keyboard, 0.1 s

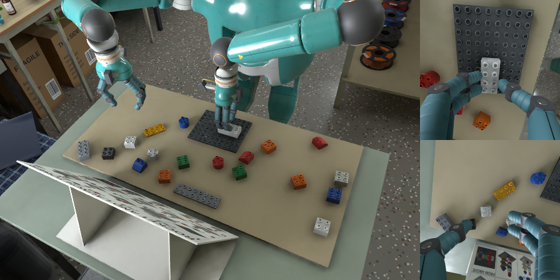R -286 626 713, 0 100 0, 99 0 -12, 54, tips 0 -36 146, 12 35 146, -12 35 146. L -4 719 709, 0 100 0, 44 0 90, 22, tips 0 20 145, 12 -20 147, -12 -19 147. Base. Camera 784, -6 75 66, 100 8 0

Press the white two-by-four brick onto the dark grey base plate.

L> x8 thumb 0 -2 0 index 0 2 0 middle 0 2 0
